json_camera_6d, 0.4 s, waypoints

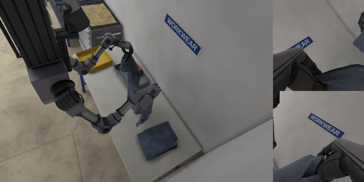R 122 1 1295, 13 12 98, 50 -86 4, 0, tips 23 61 116, 24 82 129, 5 47 126, -13 68 122, -33 69 110. L -51 -309 1433, 39 57 72, -92 15 37, 2, tips 14 -32 124, 21 -49 125, 5 -50 127, -11 -45 121, -28 -48 109. Base. Camera 2415, 16 -56 -81
{"right": {"position": [0.122, 0.001, 1.295], "rotation": [-0.854, -0.491, 0.170, 0.504, -0.862, 0.041], "gripper": 0.000, "thumb": [0.023, 0.061, 0.116], "index": [0.024, 0.082, 0.129], "middle": [0.005, 0.047, 0.126], "ring": [-0.013, 0.068, 0.122], "little": [-0.033, 0.069, 0.110]}, "left": {"position": [-0.051, -0.309, 1.433], "rotation": [-0.106, 0.808, -0.580, -0.916, 0.148, 0.373], "gripper": 0.002, "thumb": [0.014, -0.032, 0.124], "index": [0.021, -0.049, 0.125], "middle": [0.005, -0.050, 0.127], "ring": [-0.011, -0.045, 0.121], "little": [-0.028, -0.048, 0.109]}, "base": [0.000, 0.000, 0.000]}

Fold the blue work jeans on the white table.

{"right": {"position": [0.178, -0.039, 1.287], "rotation": [-0.860, -0.483, 0.165, 0.489, -0.872, -0.007], "gripper": 0.000, "thumb": [0.020, 0.071, 0.109], "index": [0.024, 0.080, 0.129], "middle": [0.005, 0.036, 0.119], "ring": [-0.013, 0.068, 0.122], "little": [-0.032, 0.069, 0.110]}, "left": {"position": [0.008, -0.347, 1.419], "rotation": [-0.069, 0.816, -0.573, -0.898, 0.199, 0.392], "gripper": 0.000, "thumb": [0.019, -0.071, 0.106], "index": [0.019, -0.028, 0.115], "middle": [0.005, -0.036, 0.119], "ring": [-0.011, -0.042, 0.119], "little": [-0.028, -0.049, 0.109]}, "base": [0.000, 0.000, 0.000]}
